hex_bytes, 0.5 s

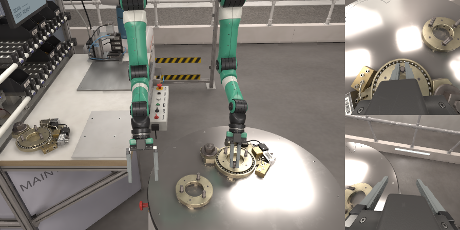R -118 749 643, 5 71 -71, -100 0 -7, 80. L 241 861 804, -8 81 -58, -99 0 14, 13. Base. Camera 907, -1 59 80, 100 2 0

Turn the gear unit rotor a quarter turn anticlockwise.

8008008008008008000138057437F49187FF678DFF800800800
